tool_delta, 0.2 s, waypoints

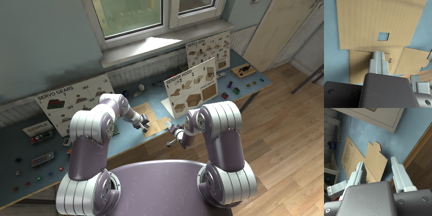R 56 903 453, -36 57 74, 72 68 -17, 50. L -99 923 464, 37 91 19, 82 -42 40, 0. Base. Camera 946, 0 84 55, 100 0 0

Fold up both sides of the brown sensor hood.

R508492520501499499500 L498498504500500500501 B500500500
